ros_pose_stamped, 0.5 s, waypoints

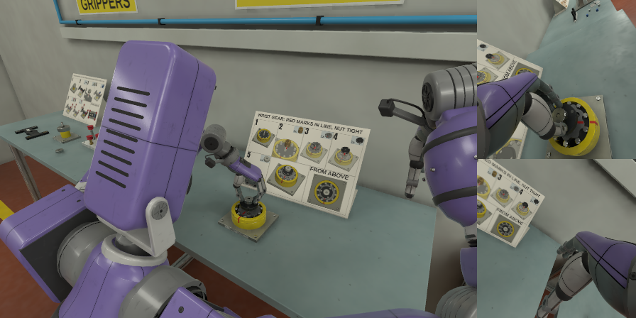R 527 -339 1170, 0 0 -100, 100 0 0, 96, tips 15 -12 123, 21 106 124, 4 106 125, -13 107 122. L 530 61 952, 0 1 -100, -51 86 1, 27, tips 15 -25 124, 24 -68 125, 6 -66 125, -10 -42 56. Base. Camera -48 -334 1463, 71 53 -47, 59 -81 -2
right_pose: {position: {x: 0.5265, y: -0.3395, z: 1.1699}, orientation: {x: -0.707, y: -0.707, z: 0.000, w: 0.001}}
right_gripper: {position: 0.0960}
right_thumb: {thumb_x: 0.0150, thumb_y: -0.0120, thumb_z: 0.1231}
right_index: {index_x: 0.0211, index_y: 0.1057, index_z: 0.1242}
right_middle: {middle_x: 0.0040, middle_y: 0.1063, middle_z: 0.1253}
right_ring: {ring_x: -0.0125, ring_y: 0.1067, ring_z: 0.1216}
left_pose: {position: {x: 0.5297, y: 0.0609, z: 0.9517}, orientation: {x: 0.263, y: -0.965, z: -0.004, w: 0.001}}
left_gripper: {position: 0.0268}
left_thumb: {thumb_x: 0.0151, thumb_y: -0.0250, thumb_z: 0.1242}
left_index: {index_x: 0.0235, index_y: -0.0675, index_z: 0.1250}
left_middle: {middle_x: 0.0062, middle_y: -0.0661, middle_z: 0.1248}
left_ring: {ring_x: -0.0100, ring_y: -0.0423, ring_z: 0.0557}
base: {forward: 0.0000, left: 0.0000, turn_left: 0.000}

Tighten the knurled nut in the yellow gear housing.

right_pose: {position: {x: 0.5266, y: -0.3396, z: 1.1699}, orientation: {x: -0.707, y: -0.707, z: 0.000, w: 0.000}}
right_thumb: {thumb_x: 0.0149, thumb_y: -0.0120, thumb_z: 0.1231}
left_pose: {position: {x: 0.5285, y: 0.0609, z: 0.9516}, orientation: {x: 0.716, y: -0.698, z: 0.000, w: 0.001}}
left_gripper: {position: 0.0242}
left_thumb: {thumb_x: 0.0160, thumb_y: -0.0268, thumb_z: 0.1238}
left_index: {index_x: 0.0235, index_y: -0.0674, index_z: 0.1249}
left_middle: {middle_x: 0.0062, middle_y: -0.0657, middle_z: 0.1245}
left_ring: {ring_x: -0.0100, ring_y: -0.0418, ring_z: 0.0556}
base: {forward: -0.0001, left: 0.0002, turn_left: 0.000}
